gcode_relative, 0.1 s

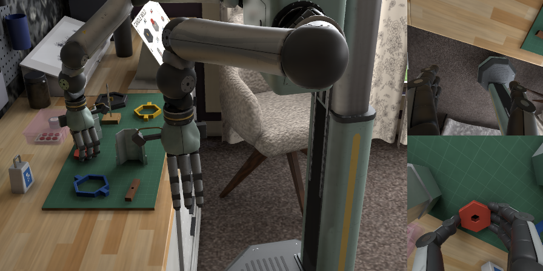R 627 -165 28, 0 0 -100, -43 90 0, 54, tips 0 -36 145, 23 31 146, 0 36 147, -23 32 146. L 379 341 215, 0 0 -100, 0 -100 0, 126, tips 0 76 145, 23 -74 147, 0 -74 147, -23 -74 147. Base. Camera 470 1270 841, -13 -86 -49, -99 17 -3

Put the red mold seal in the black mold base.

T1 G91 G1 X0.0 Y0.1 Z12.2 A0.0 B0.0 C0.0 S39.4
